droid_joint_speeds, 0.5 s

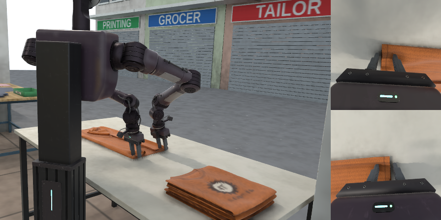R joints 64 47 -97 89 -56 -33 -22, 502 -265 20, 26 -15 -96, -52 -85 0, 40. L joints 64 -13 -109 75 -63 -31 144, 335 -163 19, 17 -10 -98, 52 85 0, 40. Torso joints 820. Base. Camera -1085 -621 524, 96 21 -18, 22 -97 5

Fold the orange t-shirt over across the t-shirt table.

[-0.01, -0.03, -0.01, -0.05, 0.02, 0.00, -0.01, 0.68, -0.01, 0.01, -0.01, -0.01, 0.02, 0.00, -0.02, 0.67, 0.000, 0.000, 0.000, 0.000]
